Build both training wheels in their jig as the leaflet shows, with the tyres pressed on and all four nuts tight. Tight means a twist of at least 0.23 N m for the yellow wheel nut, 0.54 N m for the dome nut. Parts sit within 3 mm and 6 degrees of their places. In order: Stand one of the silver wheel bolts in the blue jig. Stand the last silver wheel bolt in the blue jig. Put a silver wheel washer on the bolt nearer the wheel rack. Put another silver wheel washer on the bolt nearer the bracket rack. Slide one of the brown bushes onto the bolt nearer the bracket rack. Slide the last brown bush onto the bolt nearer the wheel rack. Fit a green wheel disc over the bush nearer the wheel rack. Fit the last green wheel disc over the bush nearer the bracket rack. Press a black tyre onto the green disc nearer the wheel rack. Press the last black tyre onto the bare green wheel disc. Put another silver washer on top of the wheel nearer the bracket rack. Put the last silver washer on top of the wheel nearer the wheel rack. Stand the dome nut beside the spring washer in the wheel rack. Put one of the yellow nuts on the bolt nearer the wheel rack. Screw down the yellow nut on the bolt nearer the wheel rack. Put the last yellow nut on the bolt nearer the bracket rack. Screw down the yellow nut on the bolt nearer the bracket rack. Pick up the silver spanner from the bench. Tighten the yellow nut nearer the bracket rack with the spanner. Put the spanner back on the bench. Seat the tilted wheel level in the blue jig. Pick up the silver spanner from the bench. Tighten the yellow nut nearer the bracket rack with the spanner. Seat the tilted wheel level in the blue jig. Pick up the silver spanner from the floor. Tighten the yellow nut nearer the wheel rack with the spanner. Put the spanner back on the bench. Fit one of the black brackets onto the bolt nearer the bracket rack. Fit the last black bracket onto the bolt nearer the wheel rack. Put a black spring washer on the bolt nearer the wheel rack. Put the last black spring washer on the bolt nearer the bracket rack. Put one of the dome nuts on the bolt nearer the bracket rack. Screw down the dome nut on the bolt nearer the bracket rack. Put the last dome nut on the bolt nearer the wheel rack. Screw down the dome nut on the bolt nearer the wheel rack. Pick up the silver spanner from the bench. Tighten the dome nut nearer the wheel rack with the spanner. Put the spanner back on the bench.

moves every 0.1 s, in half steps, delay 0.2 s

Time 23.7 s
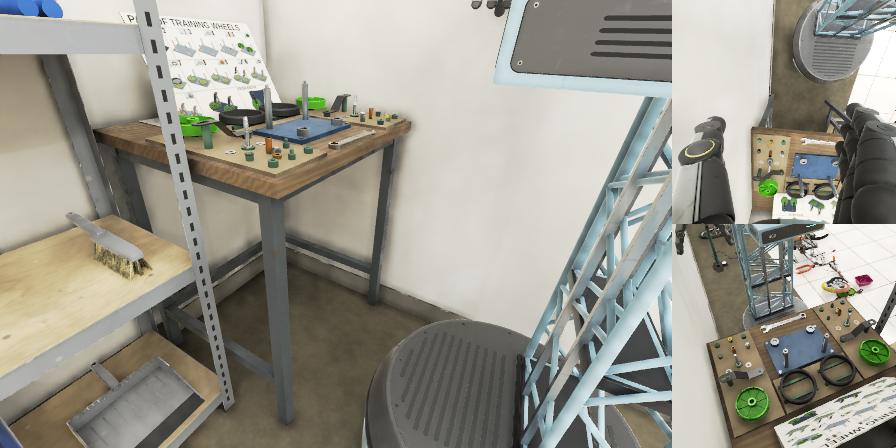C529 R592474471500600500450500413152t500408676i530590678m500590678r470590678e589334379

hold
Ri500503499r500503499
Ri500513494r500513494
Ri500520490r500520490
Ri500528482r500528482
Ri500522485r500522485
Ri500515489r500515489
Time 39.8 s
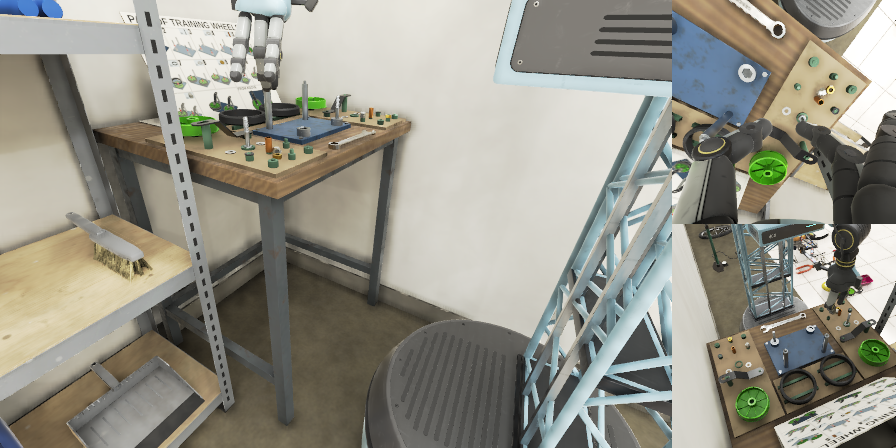C529 R463515435500600495496495400031t500472676i530624657m500526678r470622659e543363435

R466540458
R477540473
R492544490500498502500
R502546500
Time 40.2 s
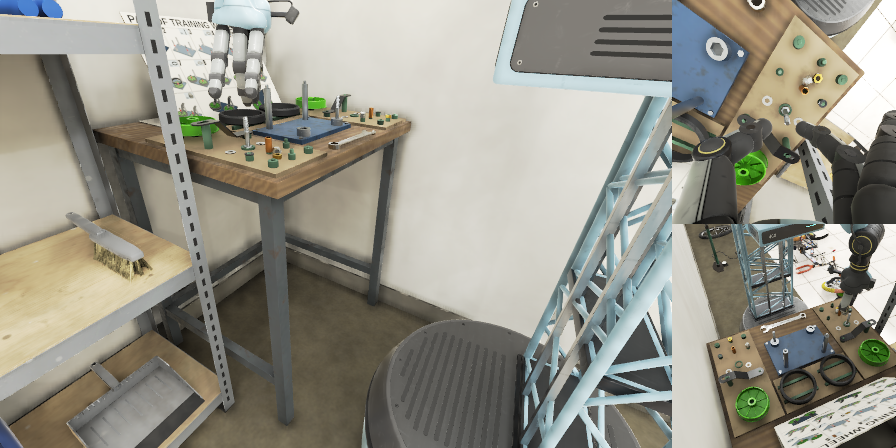C529 R456523426500600495499495400031t500472676i530624657m500526678r470622659e533369435

R502544500
R500528498
R500512500
hold
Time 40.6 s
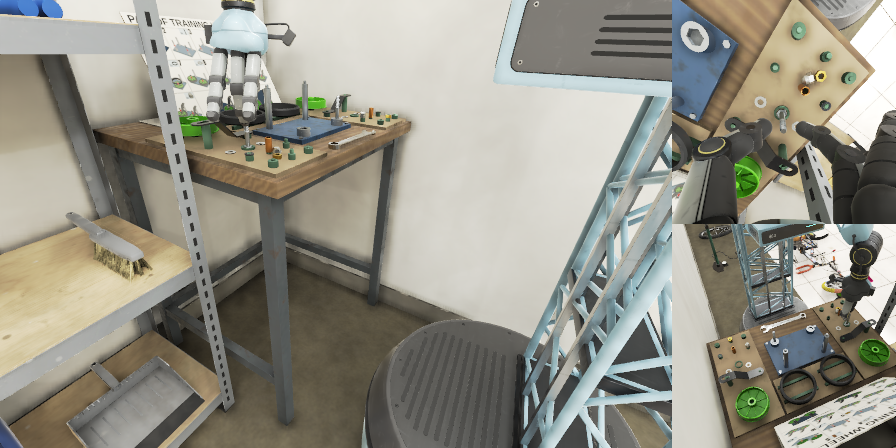C529 R455532425500600494500494400031t500472676i530624657m500526678r470622659e528373437

hold
hold
R498500502t500503500m500497500r500502498
R495498503t500503499m500496499
Rt500501500m500499500
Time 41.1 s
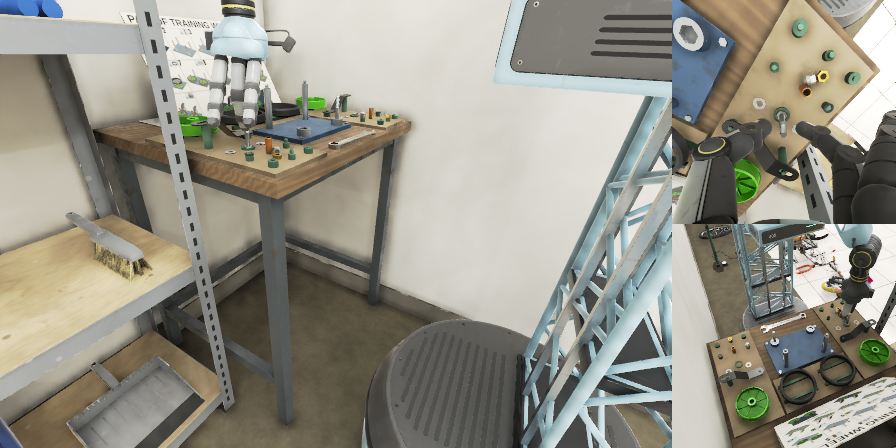C529 R455532425500600494500494400031t500472676i530624657m500526678r470622659e528373437

Rt500503500m500497500r500503497
R500500500t500504501m500496501
hold
Rt500504500m500495500
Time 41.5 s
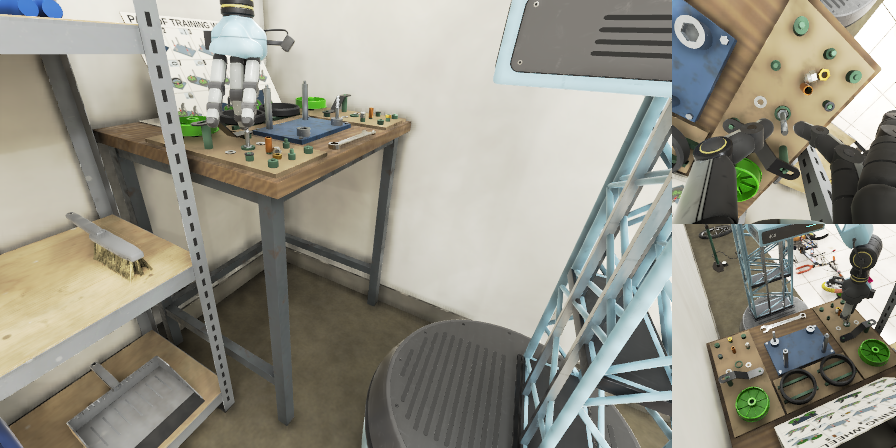C529 R455532426500600494500494400026t500474675i530624657m500523678r470621660e528373437

Rt500505500m500494500
Rt500505500m500494500
Rt500505500m500495500
Rt500505500m500494500
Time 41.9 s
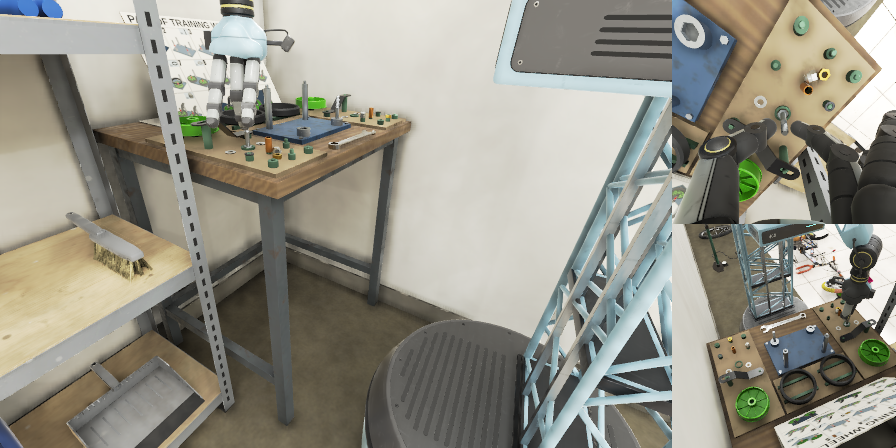C529 R455532426500600494500494400015t500479676i530624657m500517678r470621660e528373437

Rt500505500m500494500
Rt500505500m500498500
Rt500505498i500499501m500492496r500503497
Rt500509496i500496504m500484492r500499501
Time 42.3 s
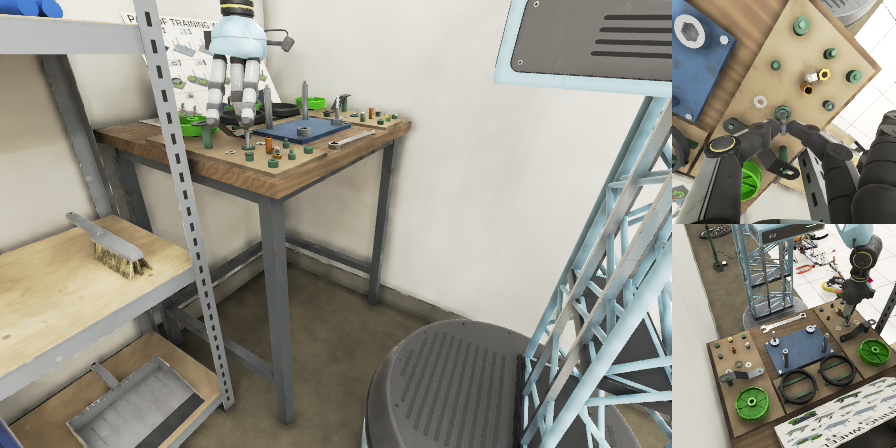C529 R455532426500600494500494400006t500484676i530624657m500513679r470621660e528373437

Rt500513493i500492507m500477488r500495504
Ri500491507m500478489r500493506
Rt500513494i500492506m500477489r500492506
Ri500492506r500493505
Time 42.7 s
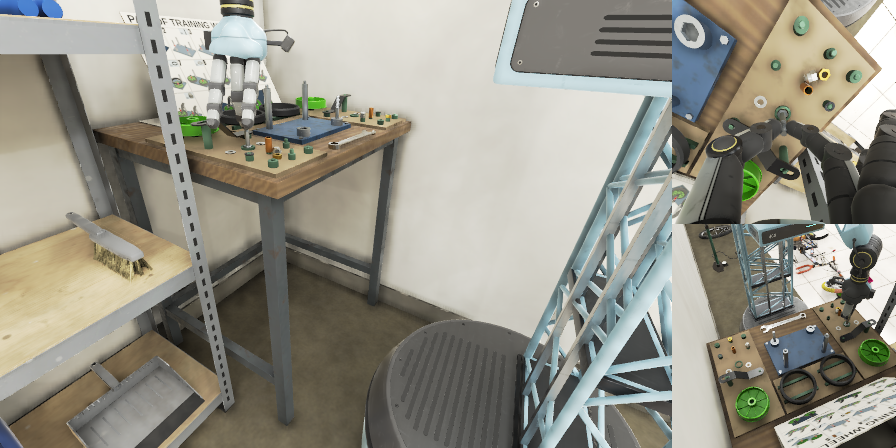C529 R455532426500600494500494400003t500485675i530619662m500512678r470618663e528373437

Ri500492505r500495503
Ri500492505m500478490r500498501
R500494500
R500484500i500493504
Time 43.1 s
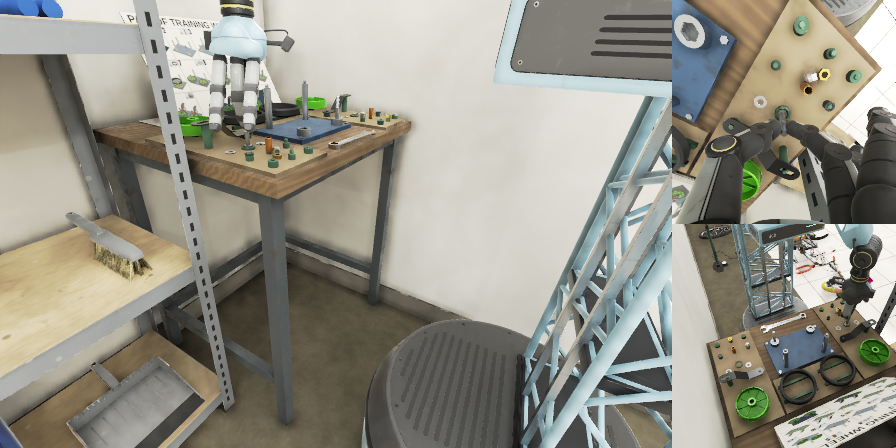C529 R455532426500600494500494400003t500485675i530609669m500512678r470606672e528373437

R500476500i500493504
R500476500
R505478505i500496502
R512478513
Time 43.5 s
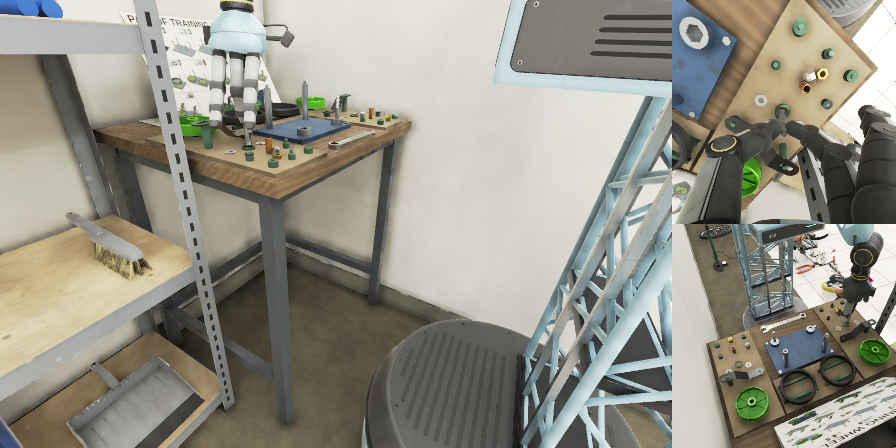C529 R455529426499600494500494400003t500485675i530601674m500512678r470603673e530371436

R519478518
R521480518i500497501
R529486528
R547492548e545492519
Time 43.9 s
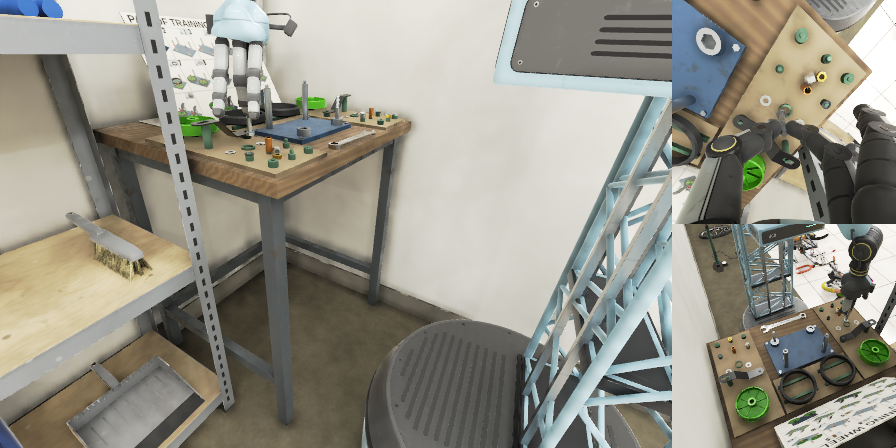C529 R457525428500600494500494400003t500485675i530598675m500512678r470603673e535368437

R562498566i500498501
R569500571
R565500570
R566500568500500498500
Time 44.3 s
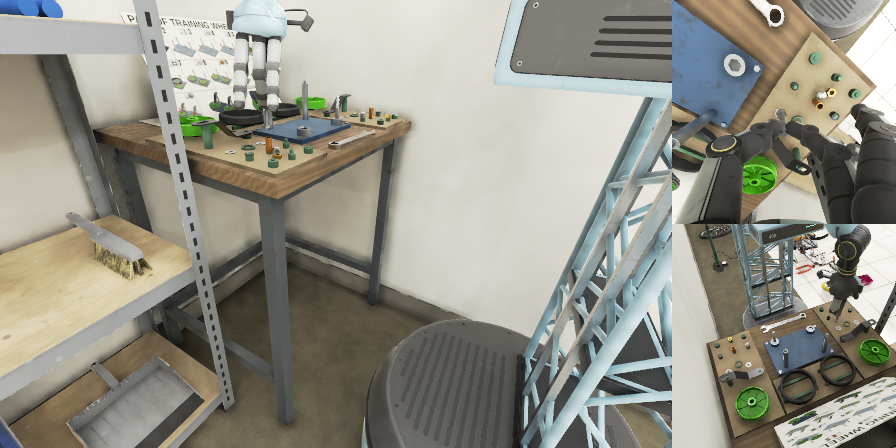C529 R467523439499600494500494400003t500485675i530595676m500512678r470603673e545367441

R558502559
R539506540
R523510527
R516512522
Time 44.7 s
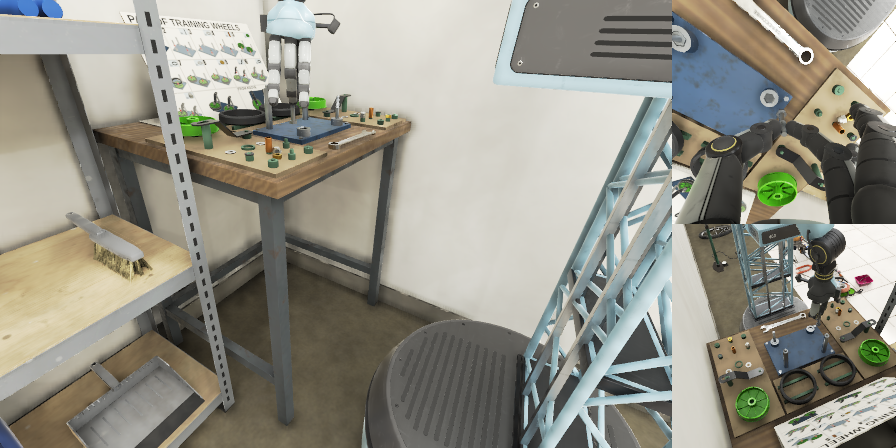C529 R479524452500600494500494400003t500485675i530595677m500512678r470603673e554366445

R513508515
R507504507
hold
R500500500
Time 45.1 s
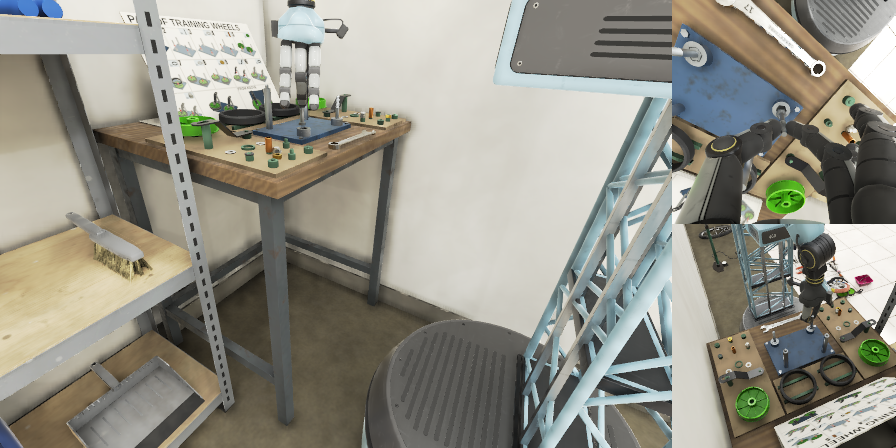C529 R483526455500600494500494400003t500485675i530595677m500512678r470603673e555367447

hold
hold
R502500498
hold
R504500499
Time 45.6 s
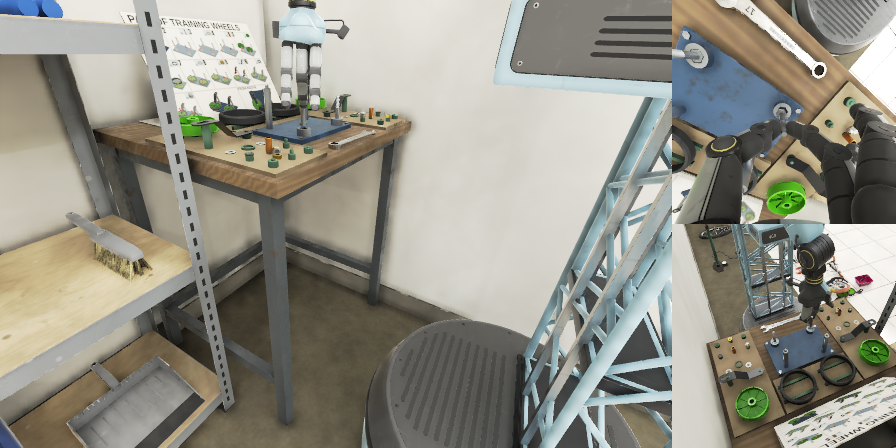C529 R483526455500600494500494400003t500485675i530595677m500512678r470603673e555367447

R504500501
R504502501
R502504500
R500506500
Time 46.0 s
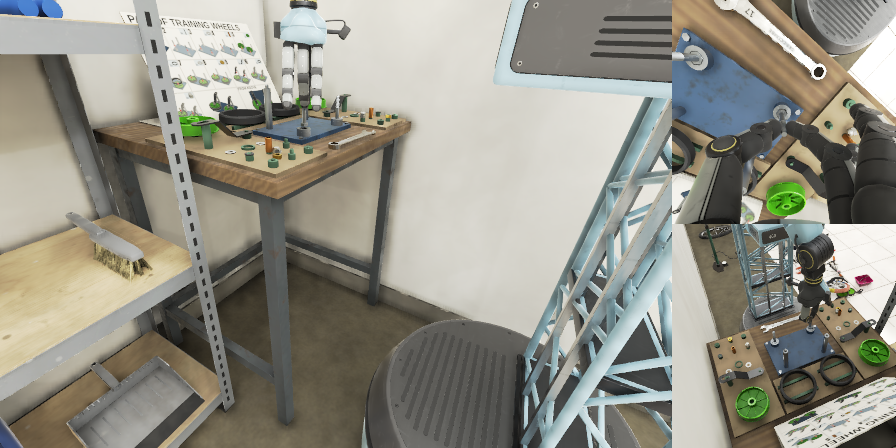C529 R484526455500600495500495400003t500485675i530595677m500512678r470603673e555367446

R498508500
R500508500
R500506500
hold
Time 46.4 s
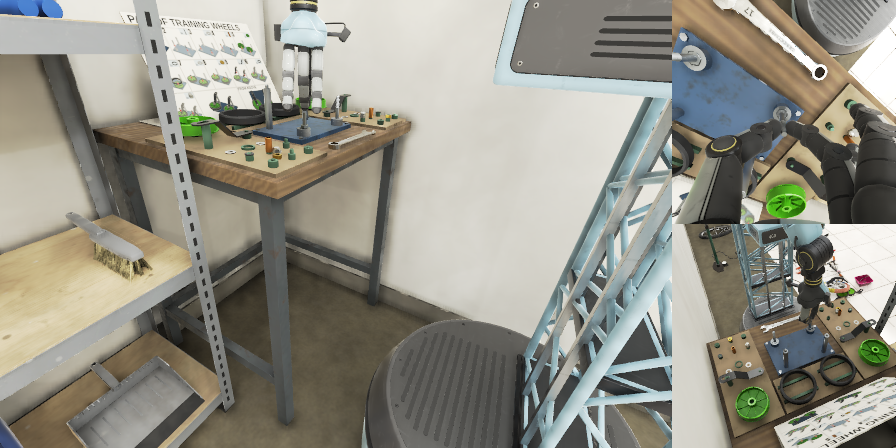C529 R483527455500600494500494400003t500485675i530595677m500512678r470603673e554368447

R500504500
hold
hold
R500502498
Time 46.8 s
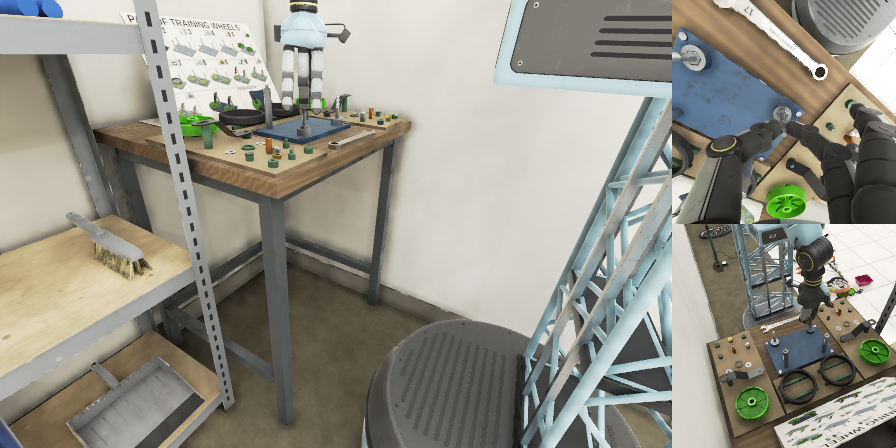C529 R483528455500600494500494400003t500485675i530595677m500512678r470603673e554368447

hold
hold
R500504498
hold
hold
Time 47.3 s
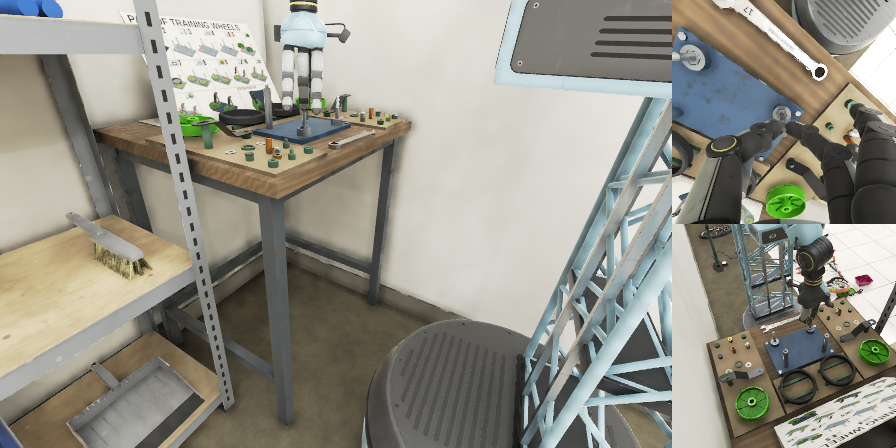C529 R483528455500600495500495400003t500486675i530595677m500512678r470603673e554368447

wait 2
R500506500t500510496m500483492r500504498
Rt500503499m500494498r500501499
Rt500499500m500500501r500501500
Rm500501500r500499501
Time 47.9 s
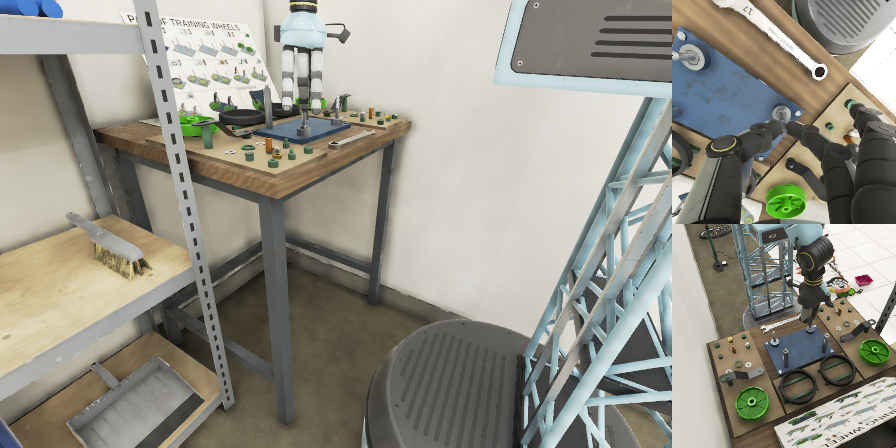C529 R483528455500600495500495400003t500485675i530595677m500512678r470604673e554368447

Rt500498500i500502499m500502500r500501500
Rt500494501i500516491m500507500r500511493
Rt500491501i500517491m500510500
Rt500488500i500517490m500512500r500515489
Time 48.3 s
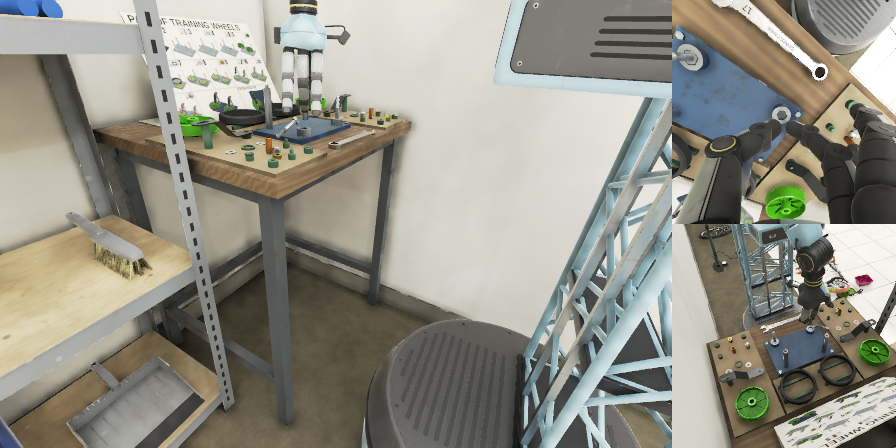C529 R483528455500600494500494400007t500484675i530598675m500514678r470606671e554368447

Rt500491500i500516489r500511491
Ri500513490
Ri500510492r500506495
hold
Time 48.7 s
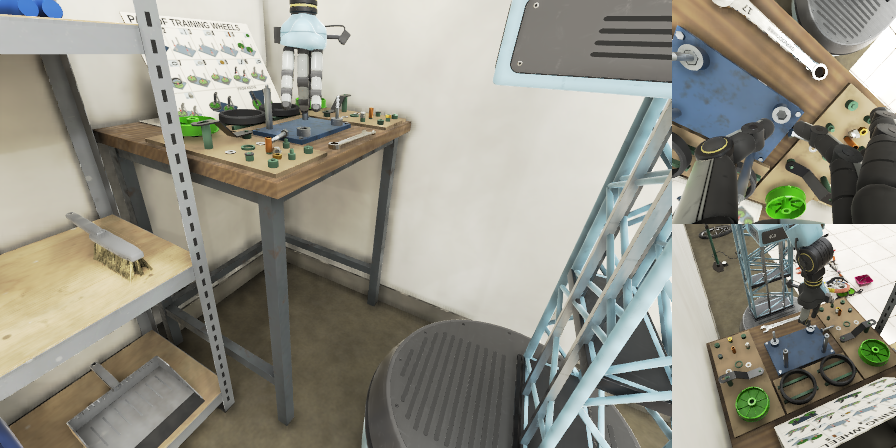C529 R483528455500600494500494400028t500473676i530620661m500525678r470620661e554368447

R500496500
R500484500i500501499r500501499
R498470500
R498460500
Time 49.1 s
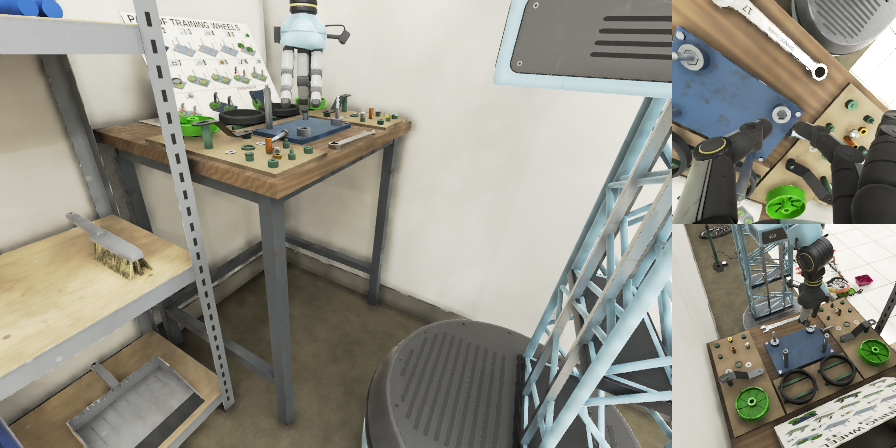C529 R483527455500600494500494400030t500472676i530624658m500525678r470624657e554367447

R496458497502500500500
R485450485506500501500i500502498
R475448473510500500500
R478462477
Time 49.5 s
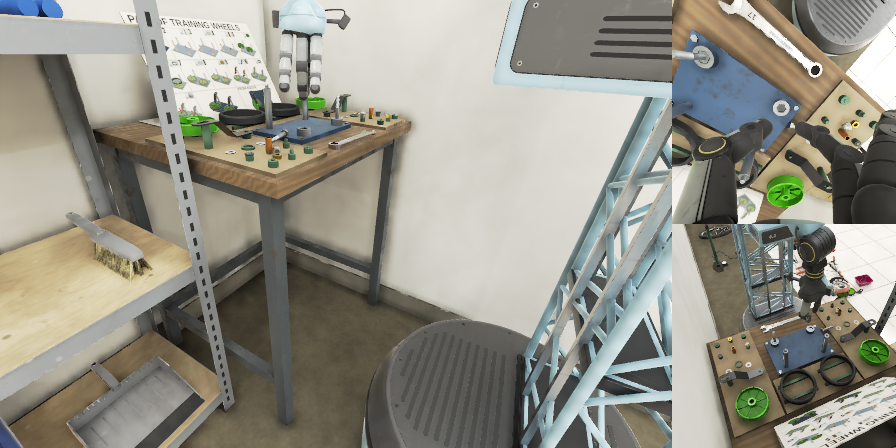C529 R482518454500600496500496400030t500472676i530623659m500525678r470625657e557362442

R492486490
Ri500503497
R502502500500500500500
hold
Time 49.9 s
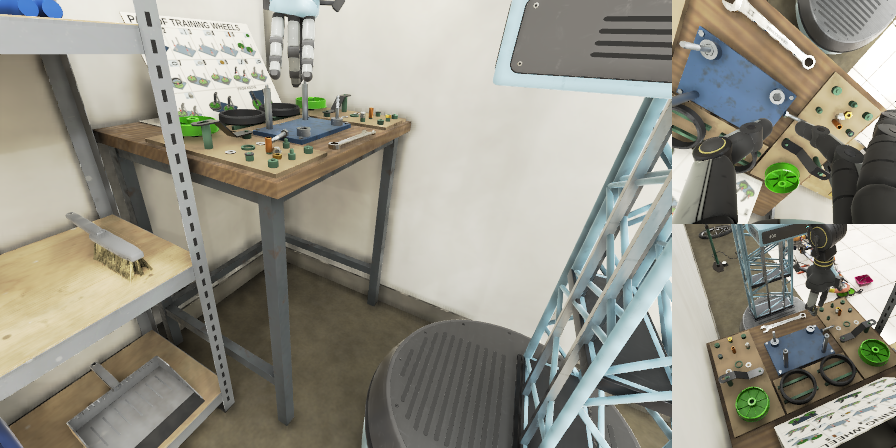C529 R480514452500600500500500400030t500472676i530623659m500525678r470625657e556359436

hold
Rt500497501m500503501
Rt500485505m500519505
Rt500457506m500542505
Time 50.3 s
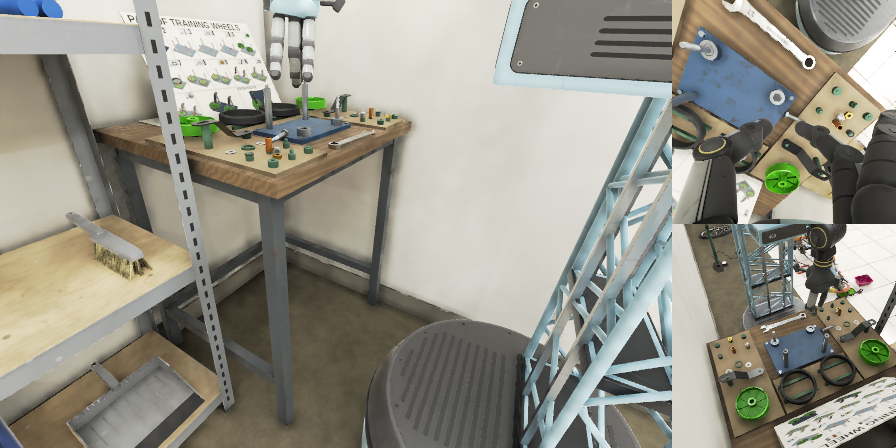C529 R479514451500600500500500400030t500472676i530622659m500526678r470625657e556359436

Rt500442501m500551501
Rt500449496m500547495
Rt500470494m500529494
Rt500484494
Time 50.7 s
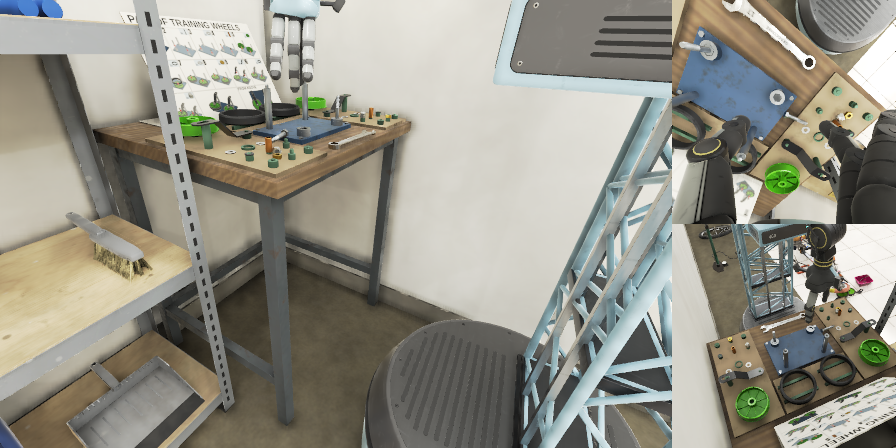C529 R479514451500600500500500400130t500422681i530622659m500576682r470625657e556359436

Rt500492497
hold
R496500497500508500500t500502499i500502498m500497500
R493500494500524500500t500507500m500493500
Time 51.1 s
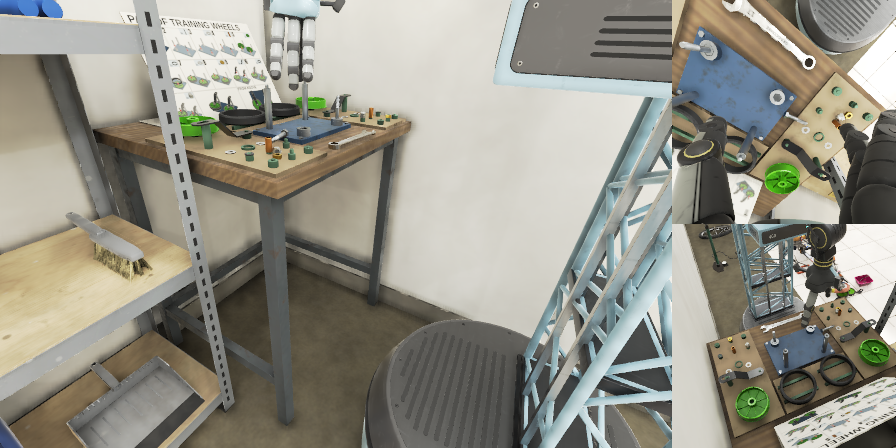C529 R479514451500600500500500400152t500407676i530622659m500590678r470625657e556359436

R491498492500536500500t500510500m500490500
R491498492500542500500t500510500m500489500
R491498492500542500500t500510500m500489500
R491500492500540500500t500509500m500489500
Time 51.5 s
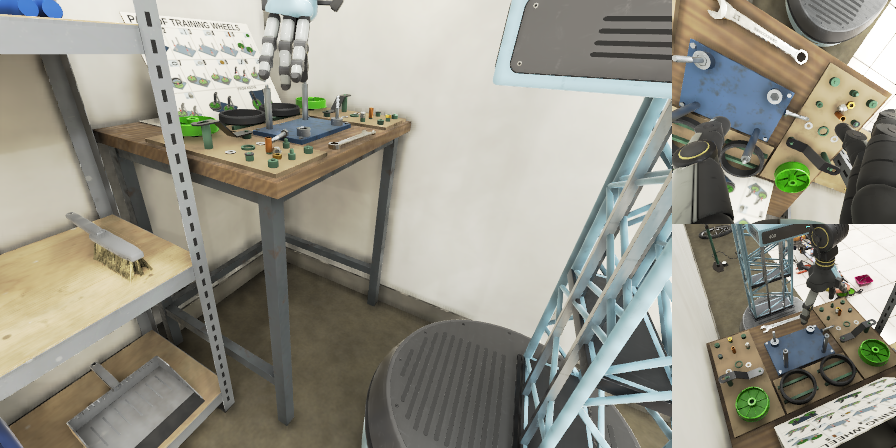C529 R478514450500600500478500402139t500417676i530621660m500579678r470625657e553358433

R492500490500540500500t500507499m500489499
R492500490500540500500t500506499m500489499
R491500492500540500500t500506499m500489500e486496487
R493500493500540500500t500507499m500489500
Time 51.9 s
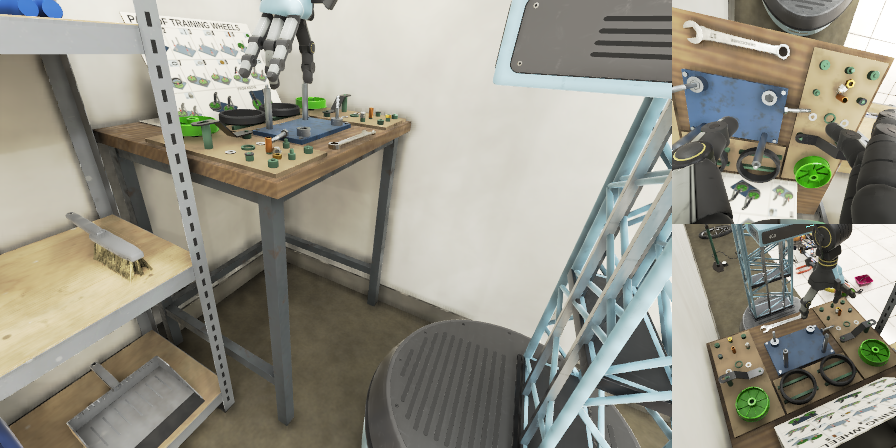C529 R476514448500600500451500413116t500426676i530621660m500565678r470625657e550357429

R493500493500540500500t500508500m500489501
R492500490500540500500t500509500m500488500
R491500492500540500500t500510500m500488496
R491500492500540500500t500510500m500488491
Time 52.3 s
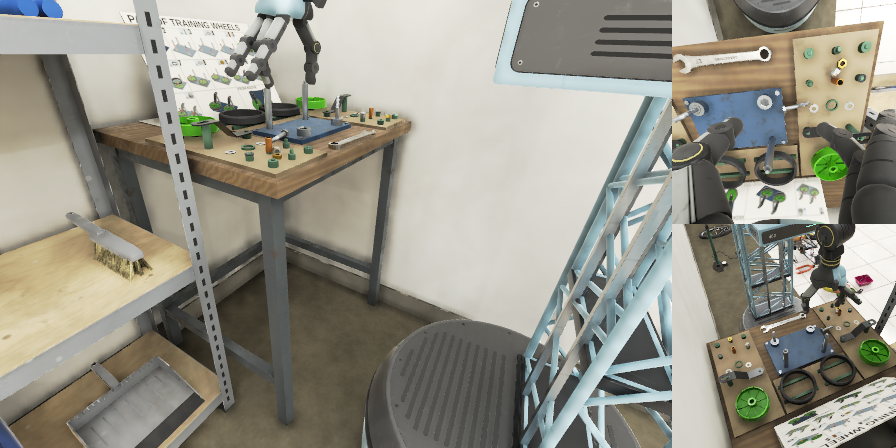C529 R475514447500600500428500430095t500434676i530621660m500553678r470625657e547356426

R491498492500540500500t500509500m500489487
R491498492500540500500t500509500m500490486
R491500492500540500500t500509500m500490490
R493502493500540500500t500510496m500490495
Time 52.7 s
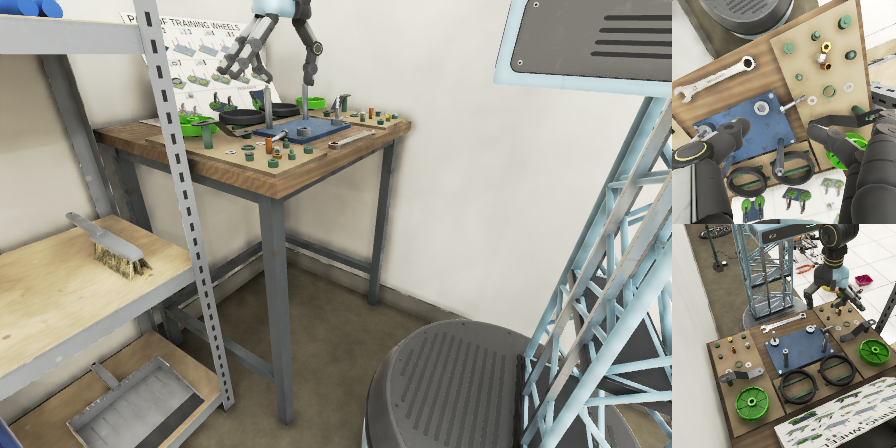C529 R473514445500600500411500454070t500444676i530621660m500537665r470625657e543355423

R492500490500540500500t500511491m500490498
R492500490500540500500t500512486m500494499
R491500492500540500500t500511485m500495500
R491500492500540500500t500510489m500496500
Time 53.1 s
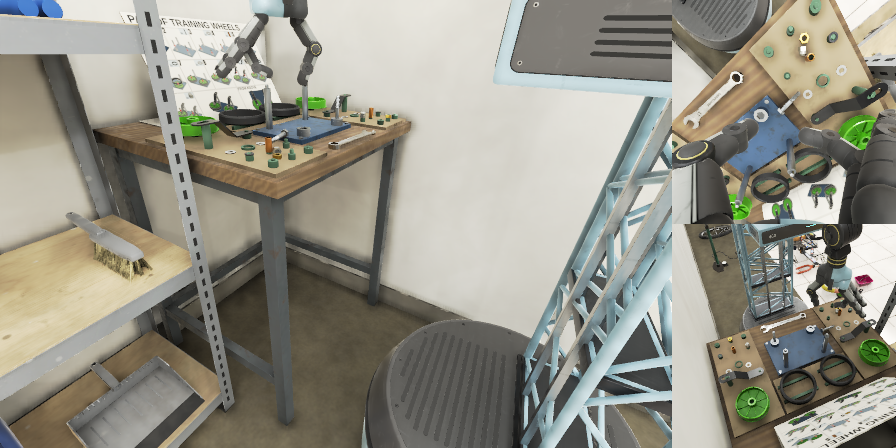C529 R471514444500600500402500481045t500458668i530621660m500526660r470625657e540355419

R493500493500540500500t500508494
R494500491500540500500t500507499
R492508490500540500500t500506501
R490524490500540500500t500506501
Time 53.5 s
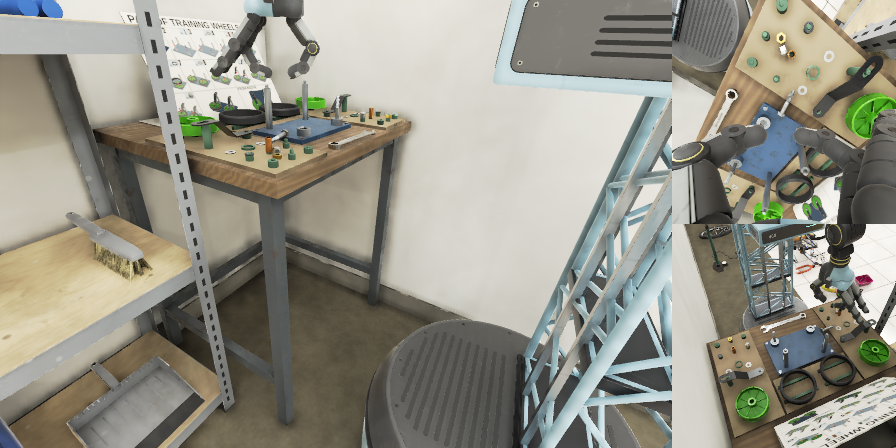C529 R470514442500600500401500510030t500469657i530621660m500522660r470625657e537354415

R488536489500538500500t500501500
R490542490500538500500t500502499i500502498m500495498r500498502
R493546493500530500500t500501500i500503497m500499500r500500499
R497554495502516500500t500501500
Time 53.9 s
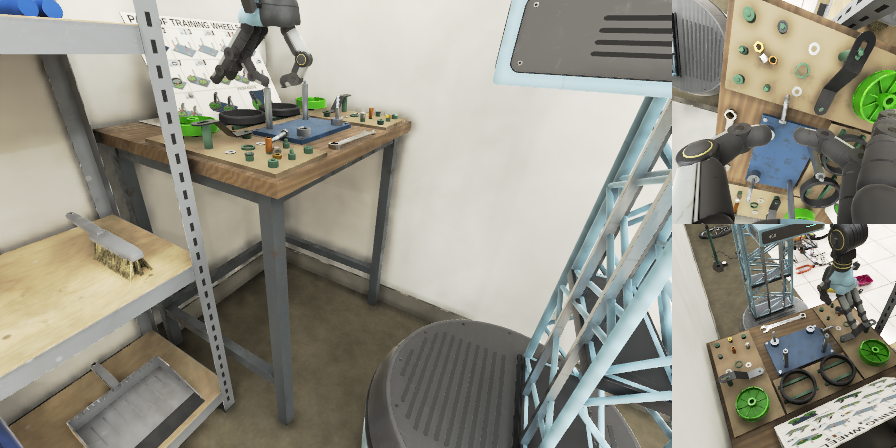C529 R468520440500600500407500538025t500473658i530621660m500521660r470625657e531357414

R498560500t500504499i500502498m500497499r500499501
R500562500t500502500i500504496m500501500r500503497
R500548500t500503500i500505496r500503497
R500524498t500501501m500503501r500504496
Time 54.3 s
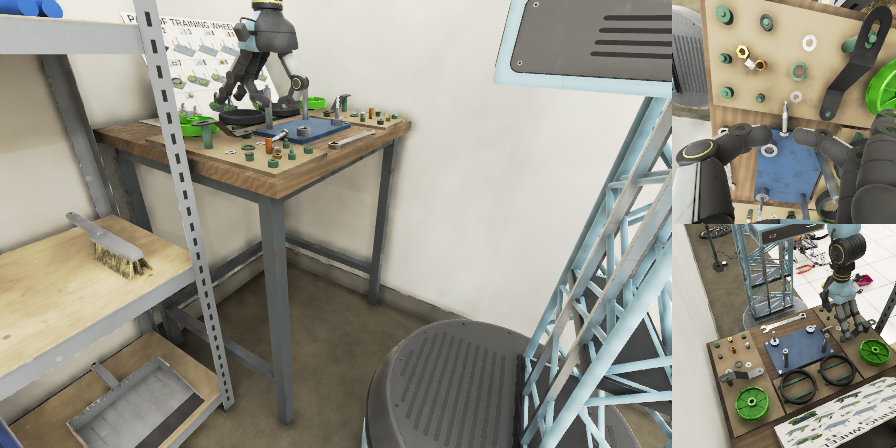C529 R467532440500600500410500544020t500475657i530620661m500519659r470621660e522364416

Rr500505496
Rr500505496
hold
R500506502
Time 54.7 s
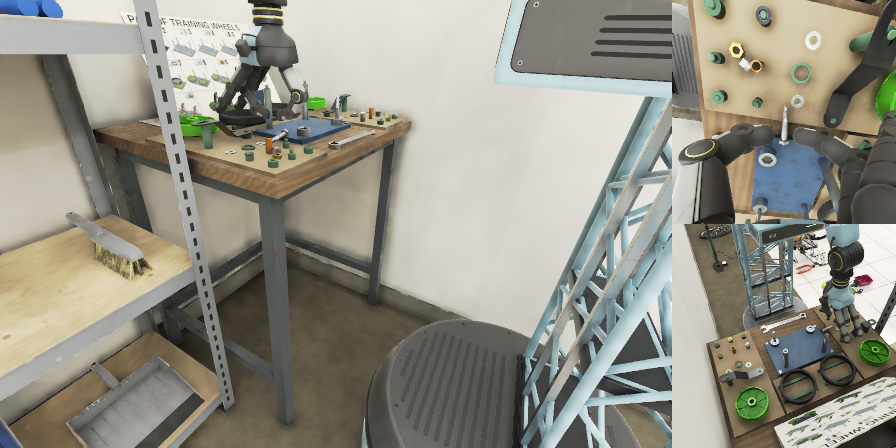C529 R467535439500600500410500544022t500476658i530625657m500521660r470624657e520365416

R499528504500494500500
R497550505498490500500
R497548505
R500530502500498500500
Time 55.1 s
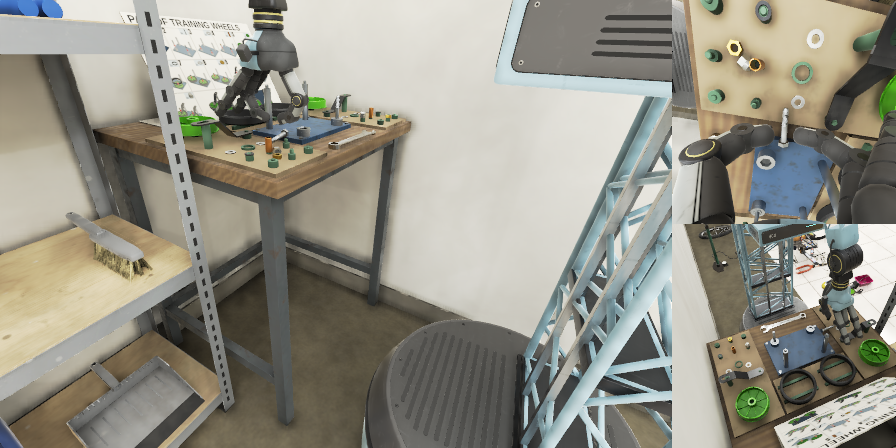C529 R467540440500600500409500541022t500476658i530625657m500522660r470624658e518369419

R500516498
R498516498
R498518502
R500516502
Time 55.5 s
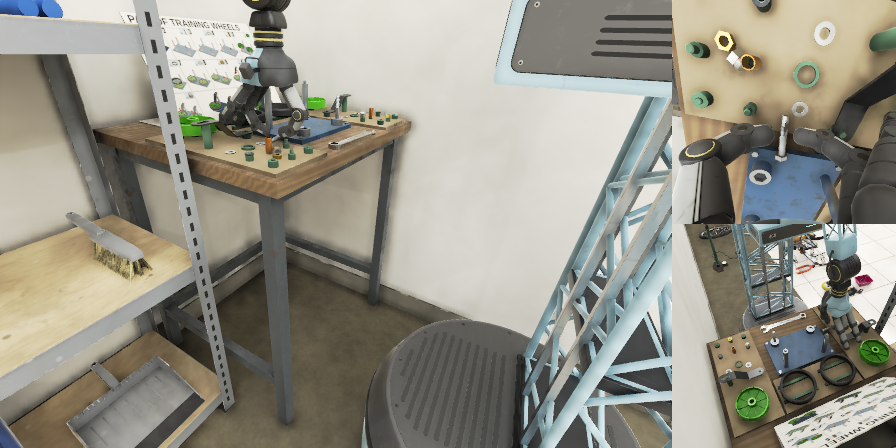C529 R467545440500600500408500540022t500476658i530625657m500522660r470624658e514372421

R502510500
hold
hold
hold
